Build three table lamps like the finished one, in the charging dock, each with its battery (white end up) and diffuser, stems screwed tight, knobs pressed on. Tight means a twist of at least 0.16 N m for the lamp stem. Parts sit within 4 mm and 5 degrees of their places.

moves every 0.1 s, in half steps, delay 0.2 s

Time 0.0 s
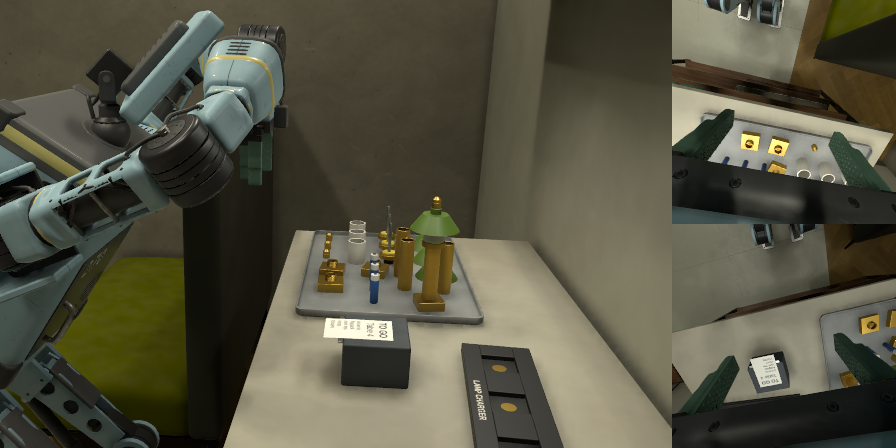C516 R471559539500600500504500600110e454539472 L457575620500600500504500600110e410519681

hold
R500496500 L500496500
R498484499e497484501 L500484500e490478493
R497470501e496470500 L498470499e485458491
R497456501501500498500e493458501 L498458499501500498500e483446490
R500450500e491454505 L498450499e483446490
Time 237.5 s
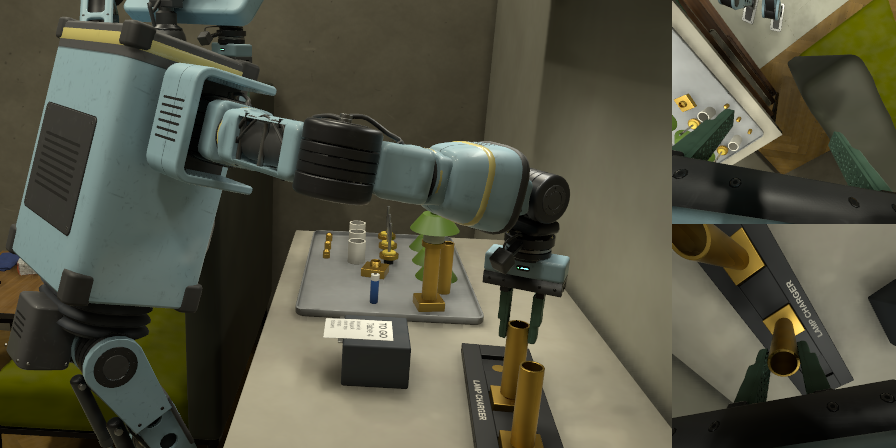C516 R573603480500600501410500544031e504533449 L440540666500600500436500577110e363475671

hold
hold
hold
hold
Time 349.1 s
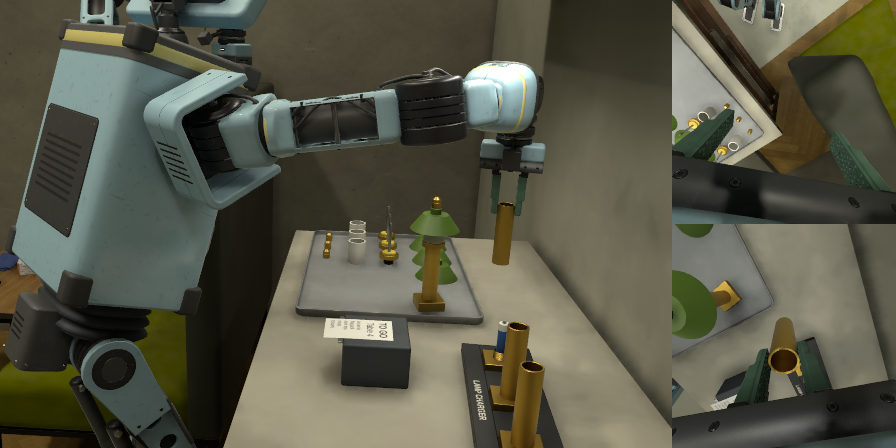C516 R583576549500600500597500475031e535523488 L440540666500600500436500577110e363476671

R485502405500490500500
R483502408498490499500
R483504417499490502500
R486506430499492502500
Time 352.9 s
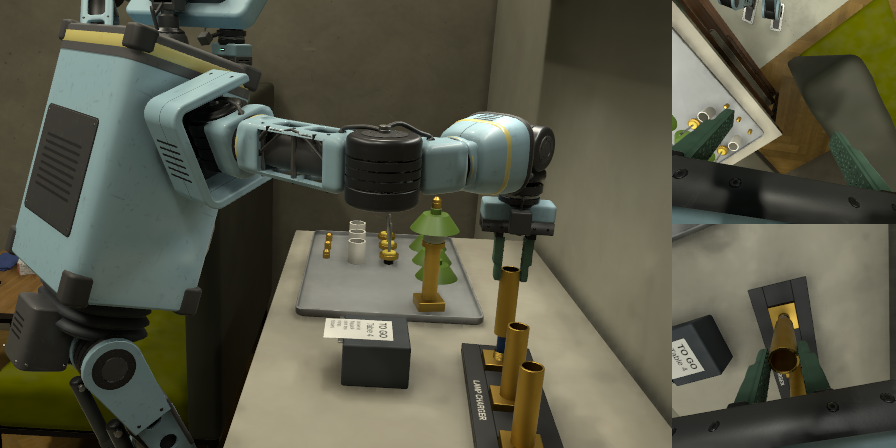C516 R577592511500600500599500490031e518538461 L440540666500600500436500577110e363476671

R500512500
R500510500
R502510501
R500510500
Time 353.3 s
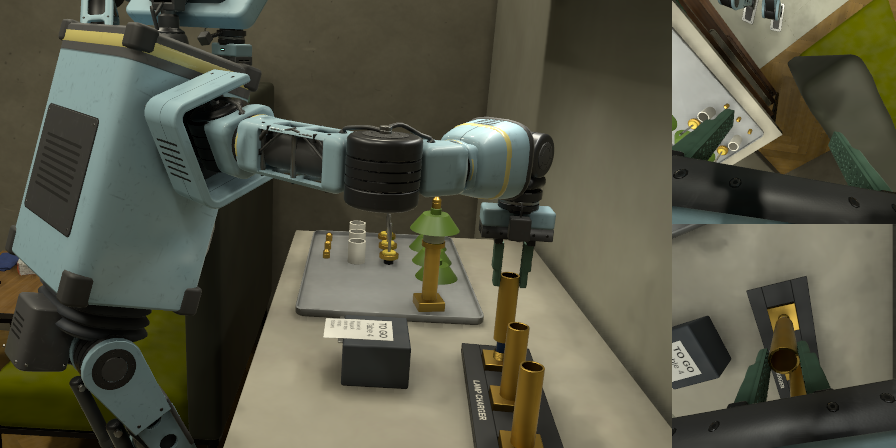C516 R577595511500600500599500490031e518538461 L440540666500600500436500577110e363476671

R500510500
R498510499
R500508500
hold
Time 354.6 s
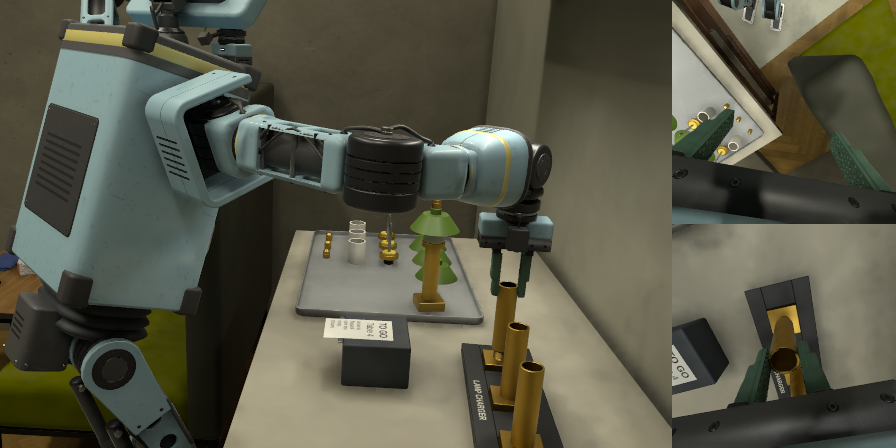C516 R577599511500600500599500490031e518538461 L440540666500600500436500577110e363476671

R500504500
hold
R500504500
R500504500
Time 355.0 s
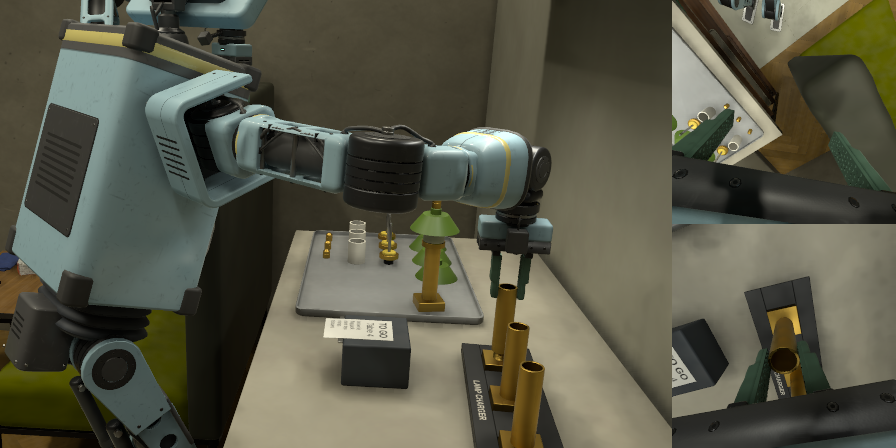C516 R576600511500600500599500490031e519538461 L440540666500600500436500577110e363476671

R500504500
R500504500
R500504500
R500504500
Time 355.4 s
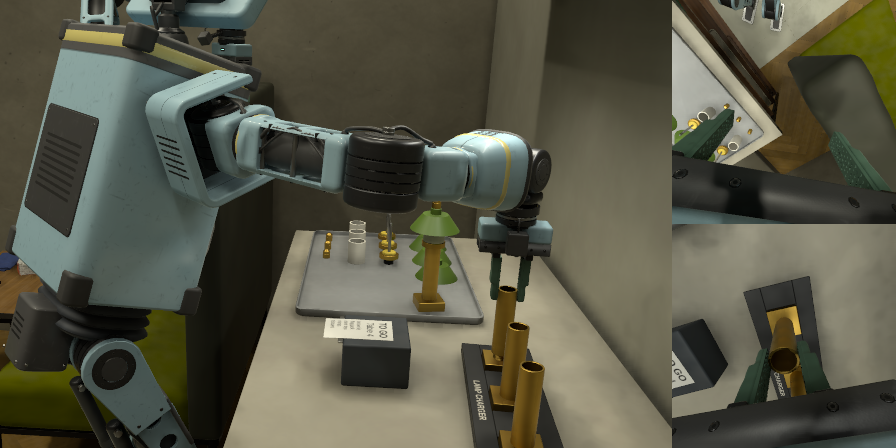C516 R576601511500600500599500490031e519538461 L440540666500600500436500577110e363476671

R500504500
R500504500
R500504500
hold
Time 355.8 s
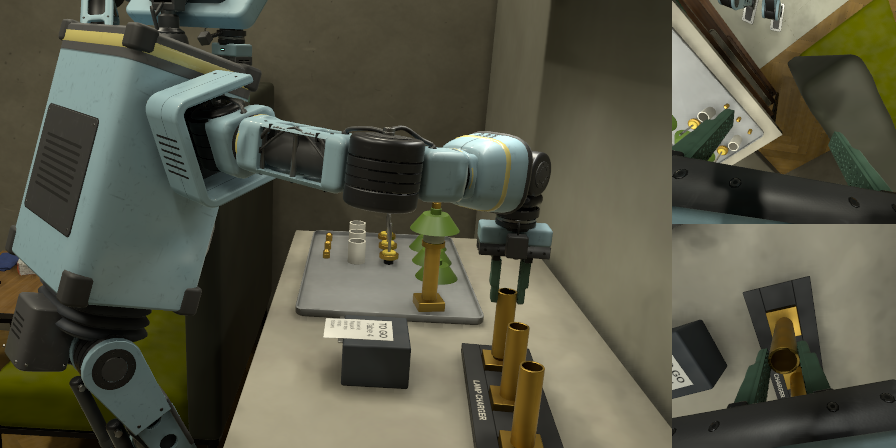C516 R577602511500600500599500490031e519538461 L440540666500600500436500577110e363476671

R500506500
R500508500
R500500500
hold
hold
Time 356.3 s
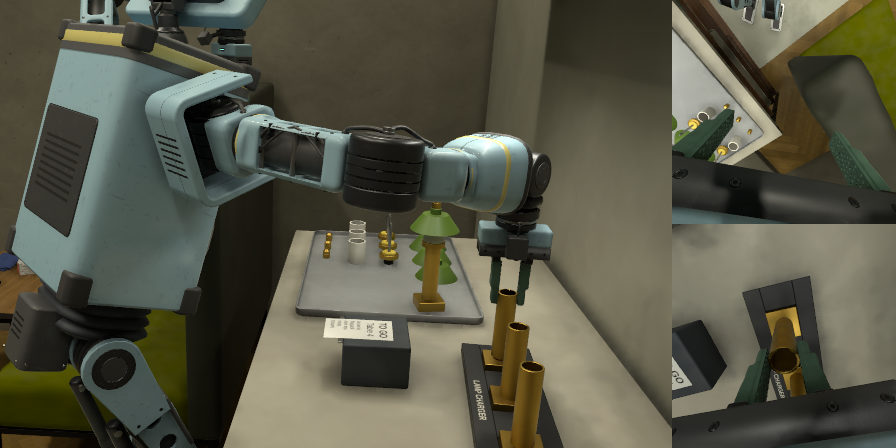C516 R577602511500600500599500490031e519538461 L440540666500600500436500577110e363476671

hold
hold
hold
R499500502500500500506
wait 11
R500500500
hold
R500500500498500499500
hold
hold
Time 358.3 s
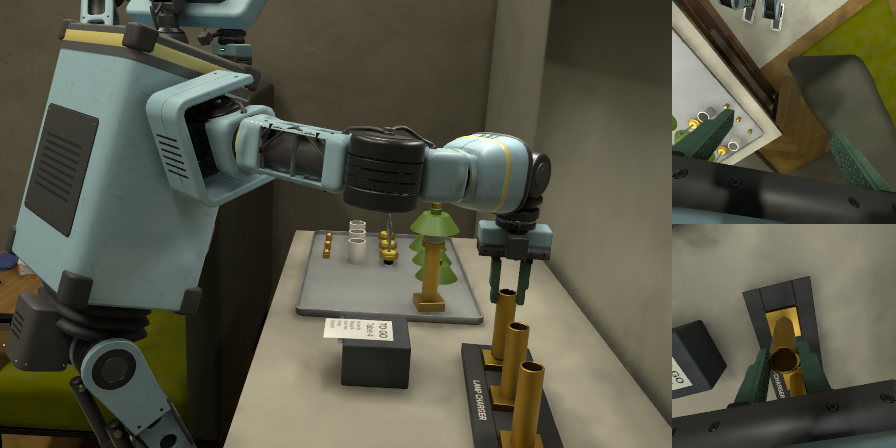C516 R577602511500600500599500490031e519538461 L440540666500600500436500577110e363476671

R500500500500502500500
R500500500500512500500
R500500500500524500500
R500500500500528500500
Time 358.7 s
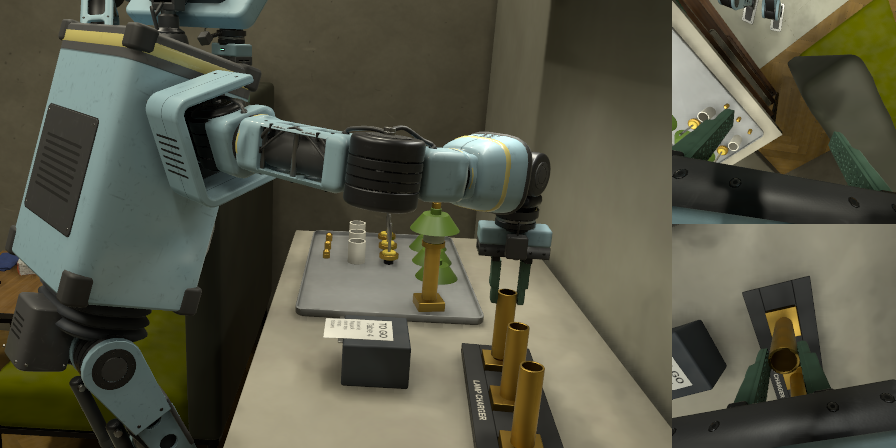C516 R577602511500600499599500488031e519538461 L440540666500600500436500577110e363476671

R498500499500530500500
R498500499500532500500
R500500500500532500500
R500500500500530500500
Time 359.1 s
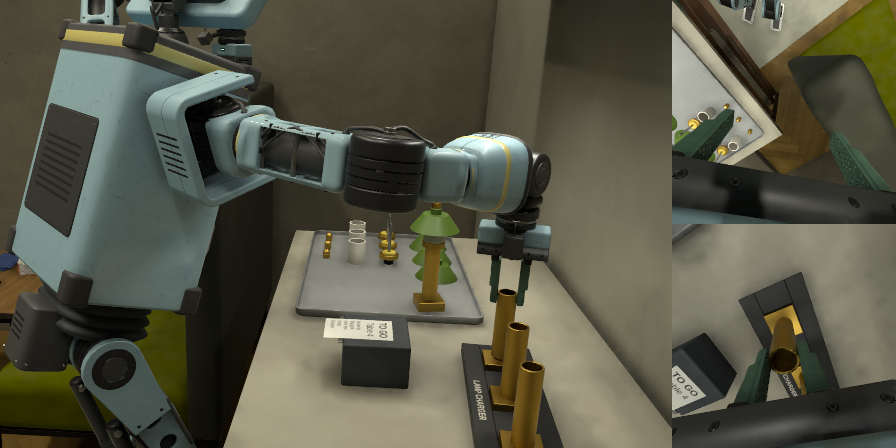C516 R577602511500600499594500467031e519538461 L440540666500600500436500577110e363476671

R500500500498530499500
R500500500498530499500
R500500500500532500500
R500500500500532500500
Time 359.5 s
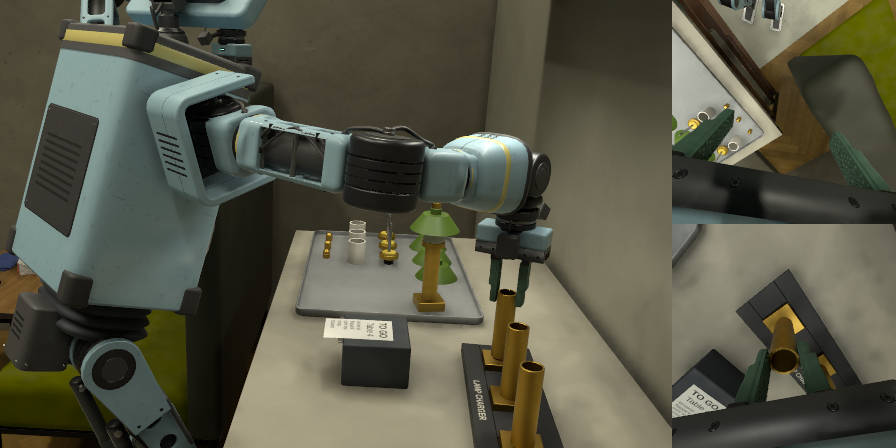C516 R577602511500600499584499446031e519538461 L440540666500600500436500577110e363476671

R498500499500530500500
R498500499500530500500
R497500501500530500500
R500500500499530502500
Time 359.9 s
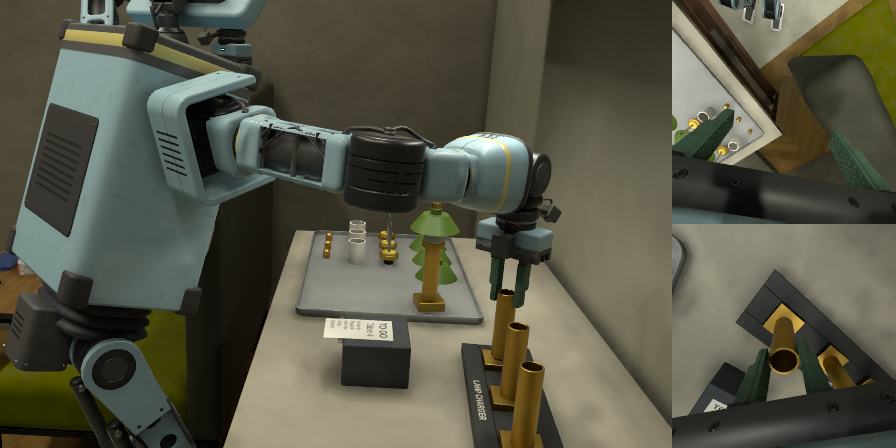C516 R576602511500600499570500428031e519538461 L440540666500600500436500577110e363476671

R500500500499532502500
R500500500500532500500
R497500501500530500500
R498500499500520500500
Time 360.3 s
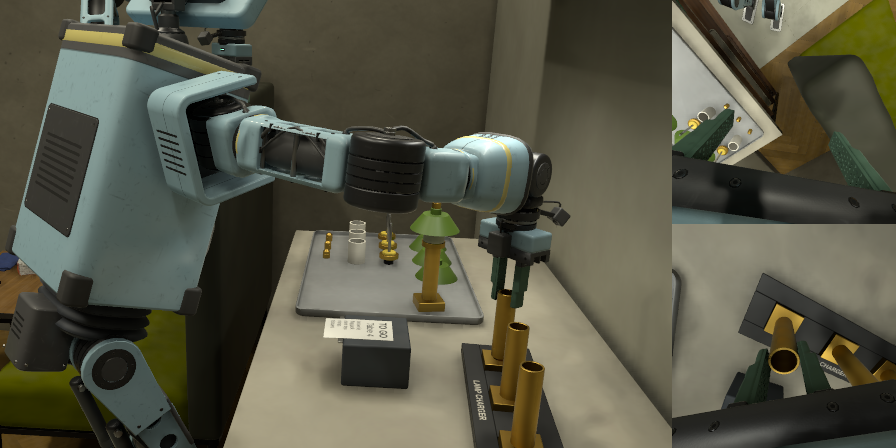C516 R577602511499600499551500414031e519538461 L440540666500600500436500577110e363476671

hold
hold
R500500500500502500500
R500500500500528500500
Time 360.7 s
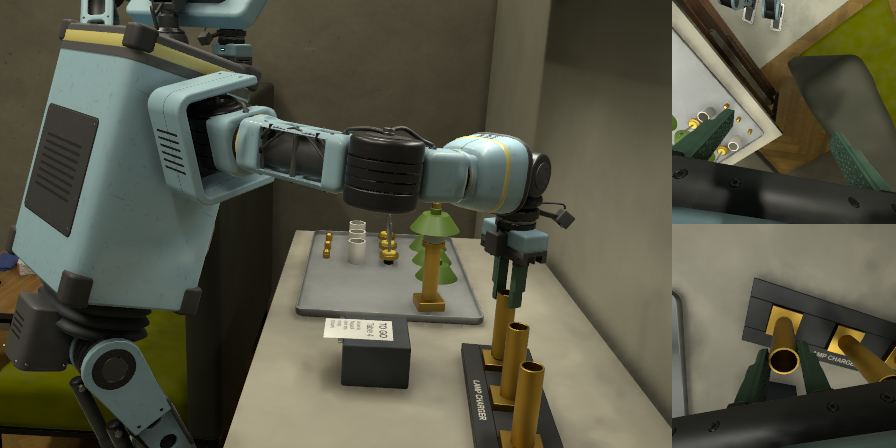C516 R576602511500600499540500409031e519538461 L440540666500600500436500577110e363476671

R498500499500560500500
R498500499500576500500
R498500499499580502500
R498500499499580502500
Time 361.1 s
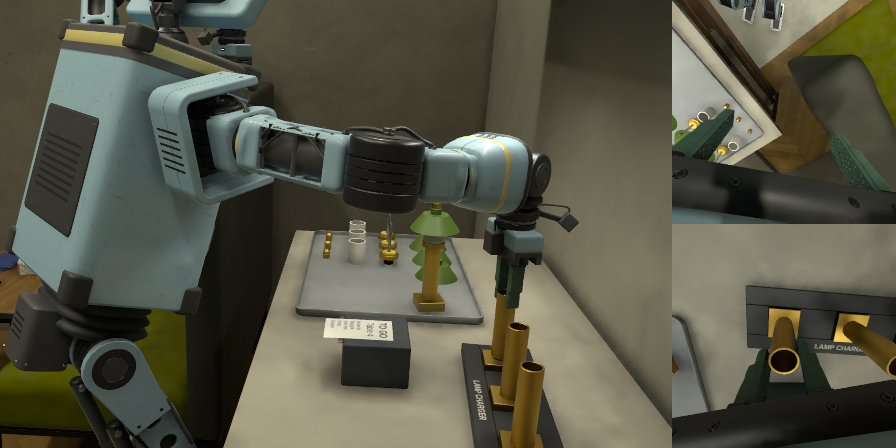C516 R576602511500600500505500400031e518539461 L440540666500600500436500577110e363476671

R497500501500580500500
R497500501500582500500
R498500499499580502500
R498500499499580502500
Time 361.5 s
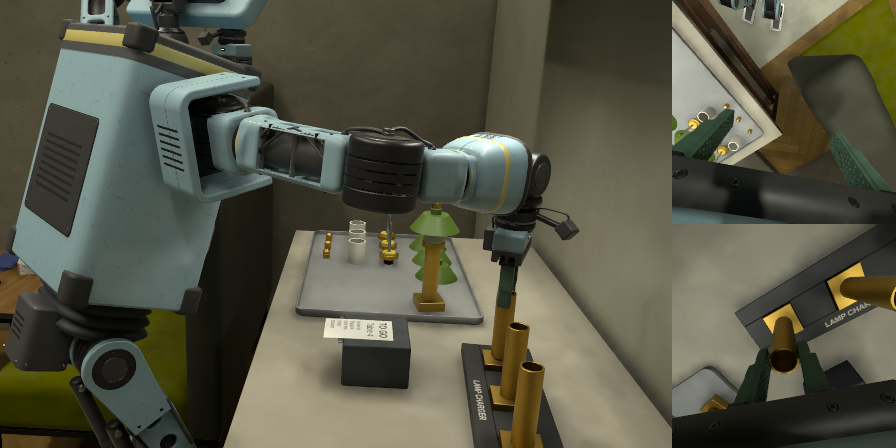C516 R576602511500600500447500415031e518539461 L440540666500600500436500577110e363476671

R498500499499580502500
R497500501499582502500
R497500501499582502500
R499500502499582502500
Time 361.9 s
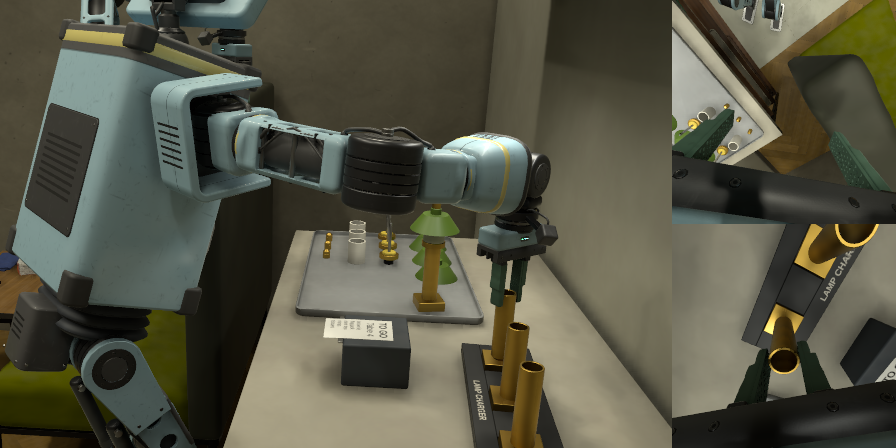C516 R576602511500600501408501460031e518539461 L440540666500600500436500577110e363476671

R499500502499580502500
R499500502499578502500
R497500501499552502500
R497500501499522502500
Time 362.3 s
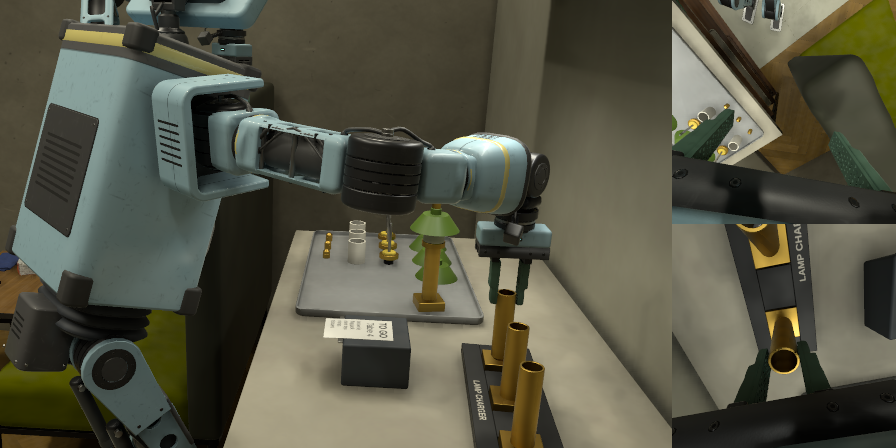C516 R576602512501600500402500518031e518539461 L440540666500600500436500577110e363476671

hold
hold
R500500500500500500517
hold
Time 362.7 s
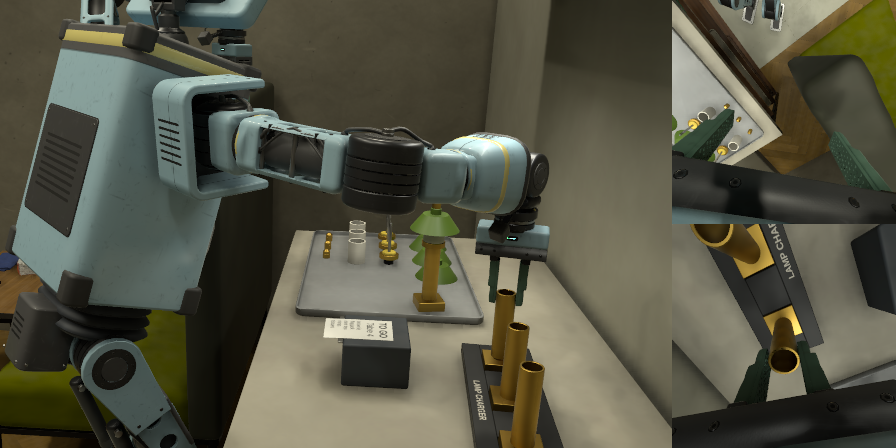C516 R576602512501600500404501528031e518539461 L440540666500600500436500577110e363476671

hold
hold
hold
hold
hold
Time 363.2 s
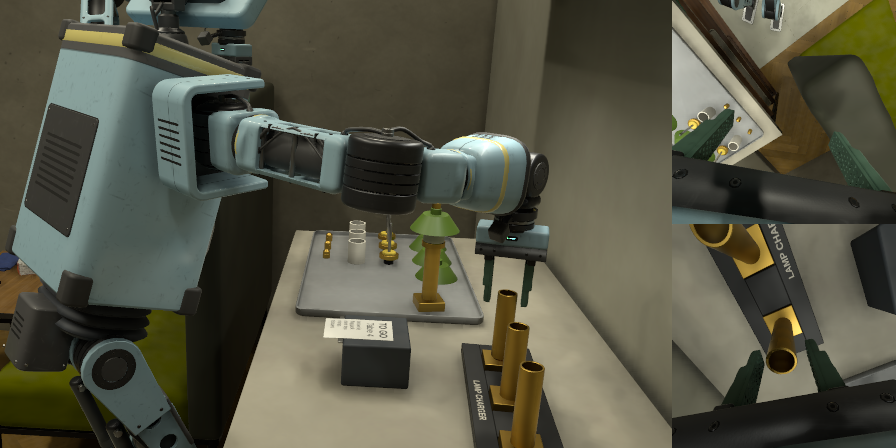C516 R576602512501600500404501528048e518539461 L440540666500600500436500577110e363476671

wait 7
R500500500500490500500
R500500500500466500500
R500500500500448500500
R500500500500440500500
R500500500500438500500
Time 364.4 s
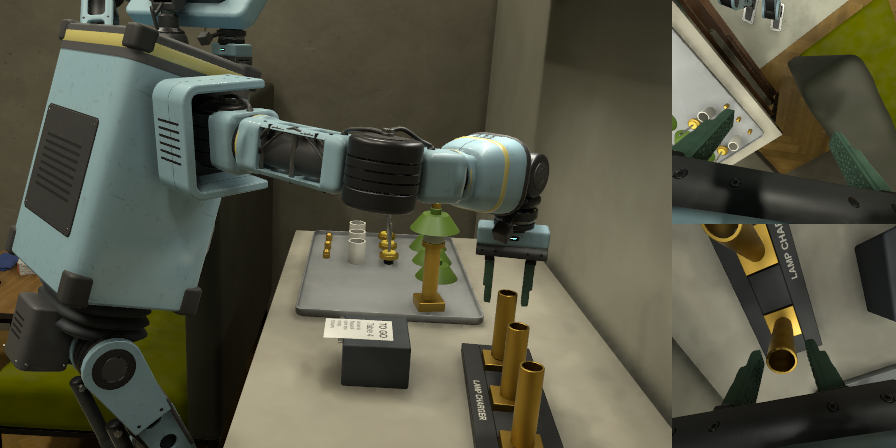C516 R576602512501600500401501512048e518539461 L440540666500600500436500577110e363476671

R500500500500438500500
R500500500500438500500
R502500501500438500500
R502500501500438500500
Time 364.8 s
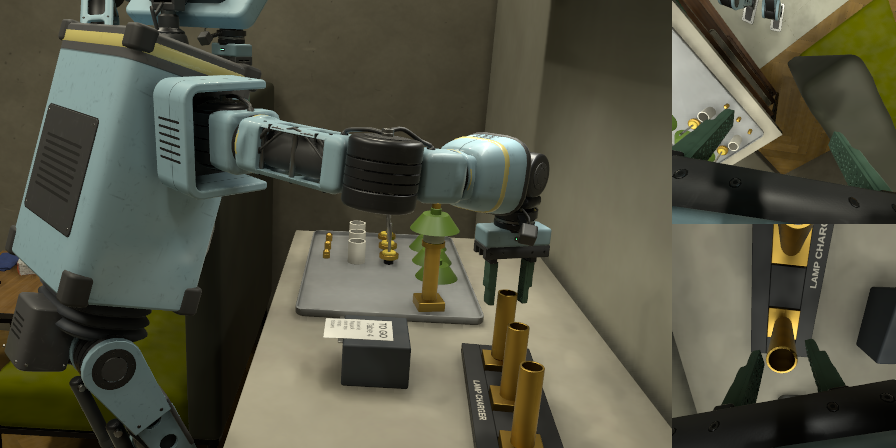C516 R576602512500600500406500466048e518539461 L440540666500600500436500577110e363476671

R500500500500438500500
R501500498500438500500
R501500498500438500500
R500500500500438500500
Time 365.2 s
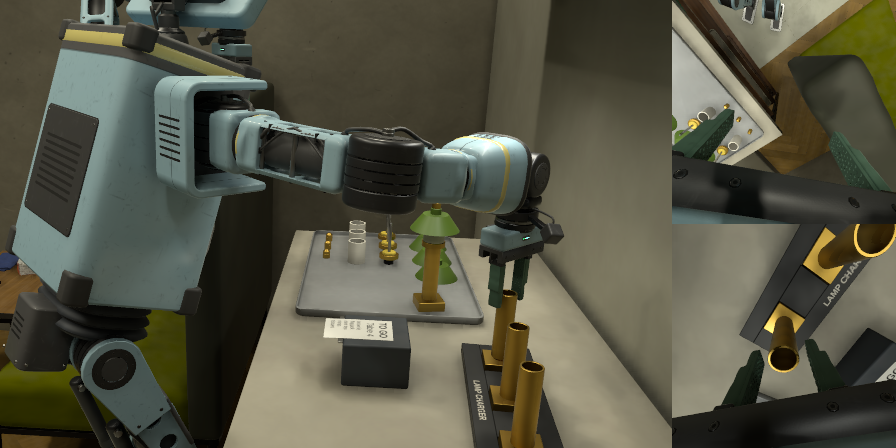C516 R576602512500600500431500428048e518539461 L440540666500600500436500577110e363476671

R499500502500438500500
R499500502500438500500
R500500500500438500500
R501500498500438500500
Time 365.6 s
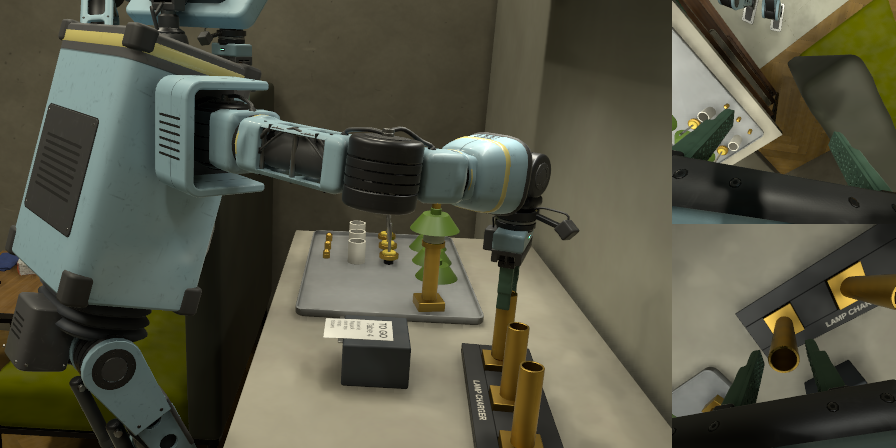C516 R576602512500600500471500404048e518539461 L440540666500600500436500577110e363476671

R498500499500438500500
R498500499500438500500
R500500500500438500500
R503500499500438500500
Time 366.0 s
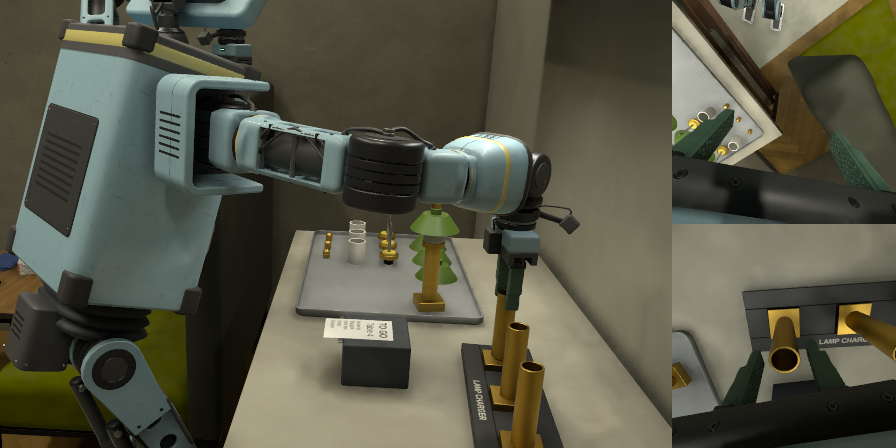C516 R576602512500600500517500401048e518539461 L440540666500600500436500577110e363476671

R500500500500438500500
R500500500499438502500
R500500500499438502500
R500500500500438500500
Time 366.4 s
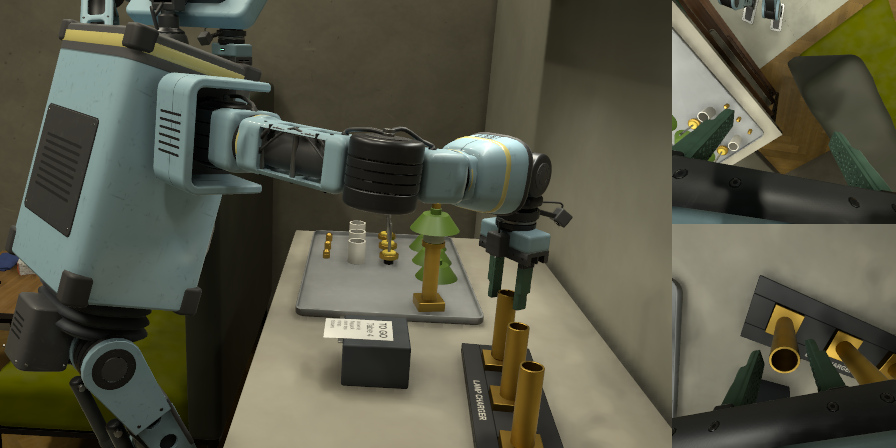C516 R576602511500600500560500420048e519539461 L440540666500600500436500577110e363476671

R498500499500438500500
R498500499500440500500
R500500500500448500500
R500500500500472500500
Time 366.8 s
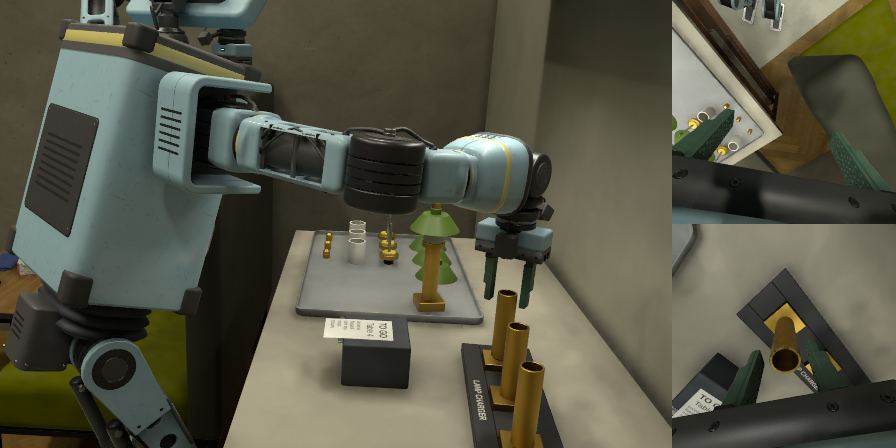C516 R576602511499600499589501455048e519539461 L440540666500600500436500577110e363476671

R500500500500492500500
hold
hold
hold
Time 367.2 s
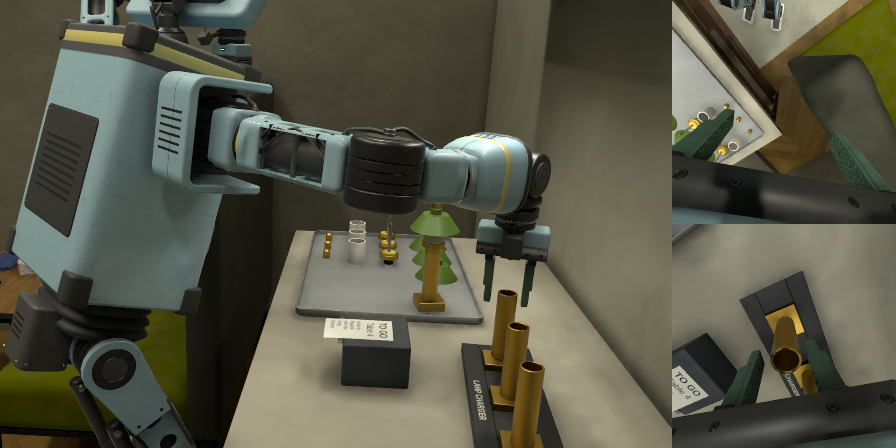C516 R576602511499600499596501472048e519539461 L440540666500600500436500577110e363476671

R503500499
hold
R500500500
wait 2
R500500500500500500496
hold
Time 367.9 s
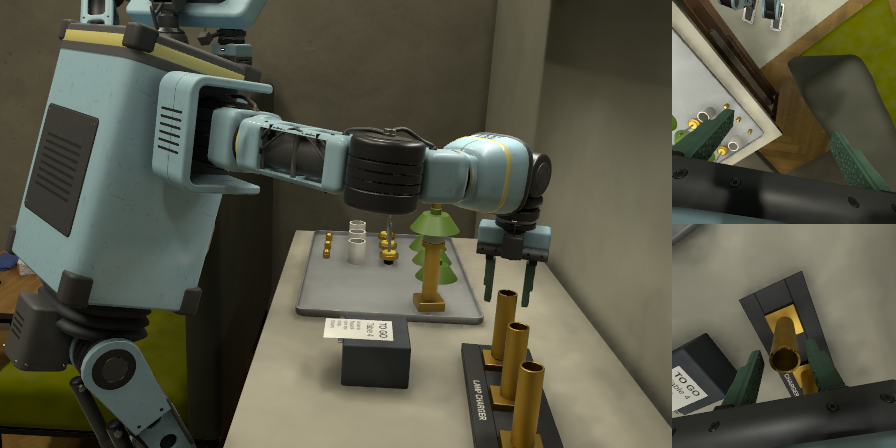C516 R576602511499600499596501472048e519539461 L440540666500600500436500577110e363476671

hold
R500500500500500500496
hold
R500500500500500500496
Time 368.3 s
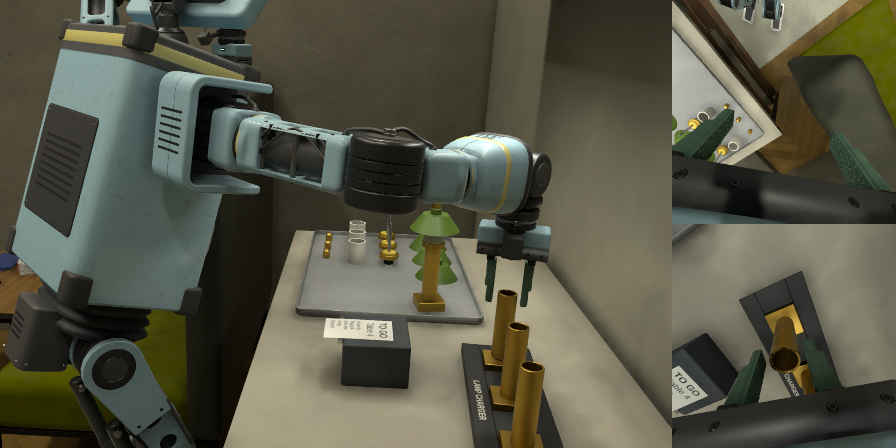C516 R576602511499600499596501472040e519539461 L440540666500600500436500577110e363476671

hold
R500500500500500500496
hold
R500500500500500500496
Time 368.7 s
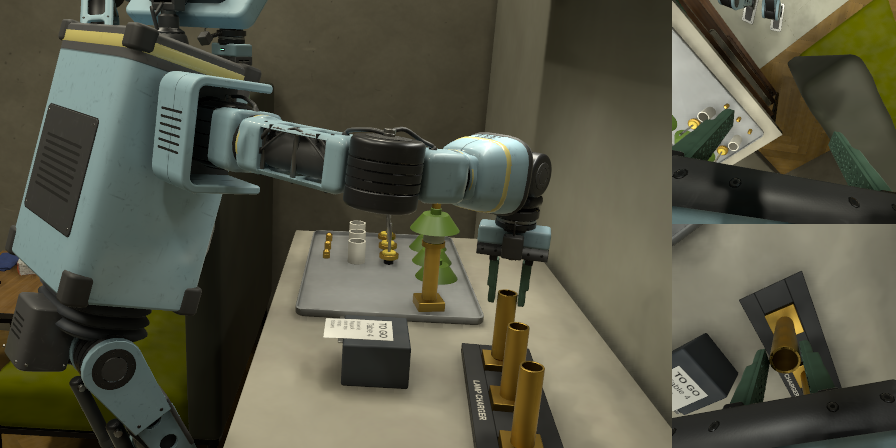C516 R576602511499600499596500472033e519539461 L440540666500600500436500577110e363476671

hold
R499500502500500500496
hold
hold
R500500500
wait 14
R500500500500512500500
R498500499500544500500
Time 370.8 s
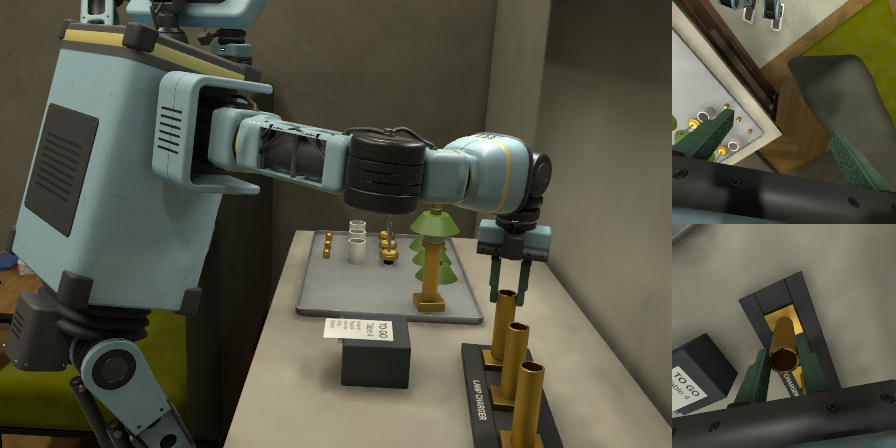C516 R576602511499600499596500472031e519539461 L440540666500600500436500577110e363476671

R498500499500570500500
R498500499500578500500
R498500499500580500500
R500500500500580500500
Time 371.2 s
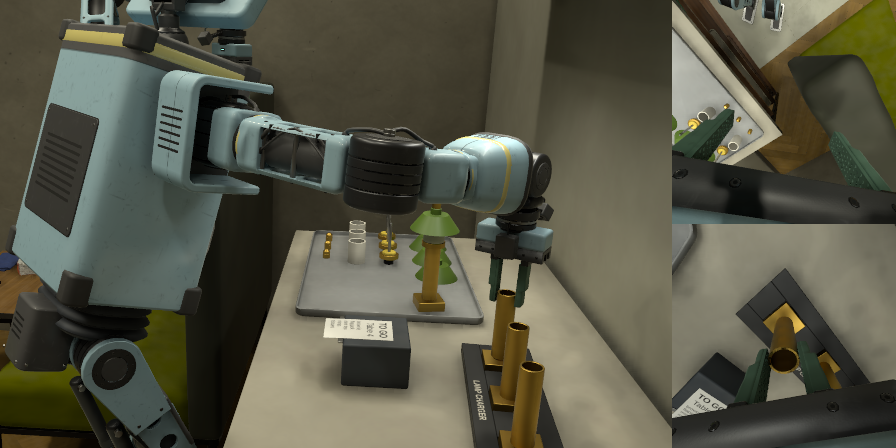C516 R576602511499600500575500434031e519539461 L440540666500600500436500577110e363476671

R500500500500580500500
R500500500500580500500
R498500499500580500500
R498500499500580500500
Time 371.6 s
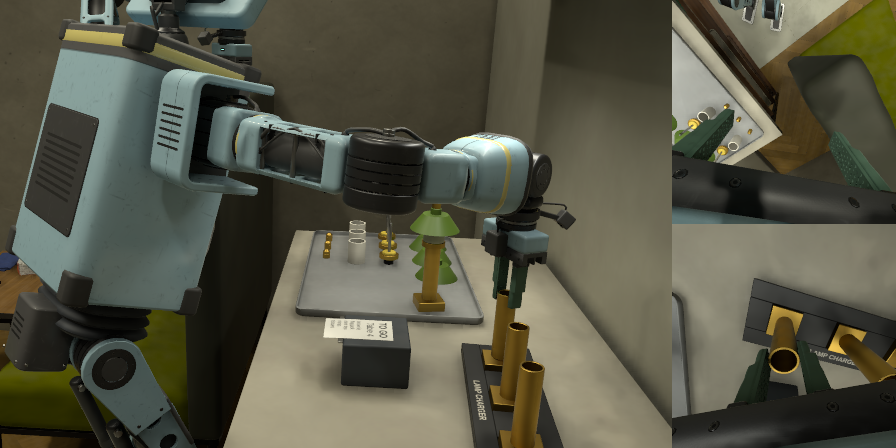C516 R576602511499600500525500403031e519539461 L440540666500600500436500577110e363476671

R498500499500580500500
R500500500500580500500
R500500500499580502500
R500500500499580502500
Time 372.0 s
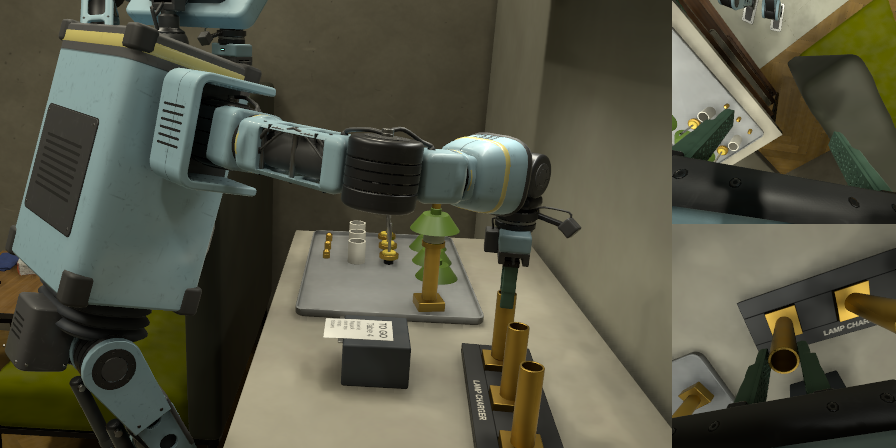C516 R576602511500600501466501406031e518539461 L440540666500600500436500577110e363476671

R500500500500580500500
R499500502498580499500
R500500500498580499500
R500500500500580500500
